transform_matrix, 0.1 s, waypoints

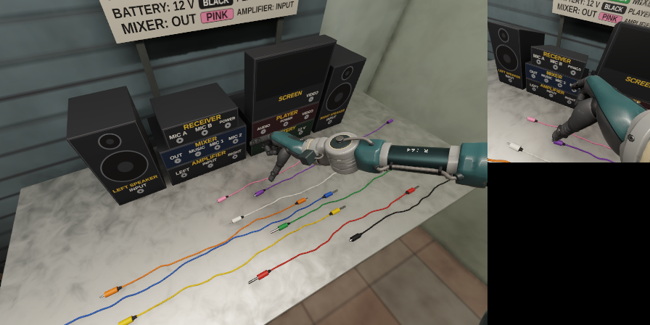R 554 -81 185, 8 57 -82, 84 40 36, 72, tips 15 -12 123, 15 106 124, 6 44 75, -10 40 67, -21 39 60. Base. Camera 132 -8 646, 67 -3 -74, -5 -100 0
matrix: -0.532 0.843 0.083 0.554 0.722 0.400 0.565 -0.081 0.443 0.361 -0.821 0.185; gripper: 0.072; thumb: 0.015 -0.012 0.123; index: 0.015 0.106 0.124; middle: 0.006 0.044 0.075; ring: -0.010 0.040 0.067; little: -0.021 0.039 0.060
base: 0.000 0.000 0.000

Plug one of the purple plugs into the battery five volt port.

matrix: -0.479 0.866 -0.146 0.516 0.716 0.481 0.506 -0.115 0.509 0.138 -0.850 0.128; gripper: 0.071; index: 0.016 0.106 0.124; middle: 0.006 0.043 0.075; ring: -0.010 0.039 0.066
